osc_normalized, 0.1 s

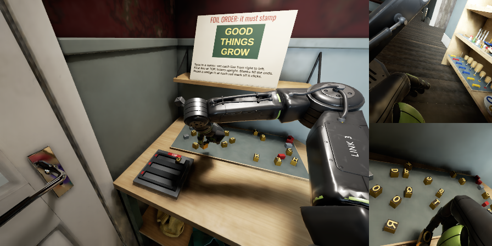R 467 -310 939, 20 4 -98, 19 -98 0, 9, tips 16 30 124, 16 63 125, 6 45 62, -10 43 56, -22 42 50. L -62 380 401, -65 51 -56, 66 75 -7, 96, tips 15 12 123, 21 -106 124, 4 -106 125, -13 -107 122, -28 -104 102. Base. Head -26 31. Camera 102 -40 1297, 77 -38 -51, -44 -90 0

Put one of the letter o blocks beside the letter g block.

[0.021, 0.095, -0.007, -0.005, 0.001, 0.106, 1.00, 0.000, 0.000, 0.000, 0.000, 0.000, 0.000, 0.000, 0.000, 0.000, 0.000, 0.000, 0.000, 0.000, 0.000, 0.000, 0.000, 0.000, 0.000, 0.000, 0.000, 0.000, -1.00, 0.000, 0.000, 0.000, 0.000, 0.000, 0.000, 0.000, 0.000, 0.000, 0.000, 0.000, 0.000, 0.000, 0.000, 0.000, 0.000, 0.000, 0.000, 0.000, 0.000]
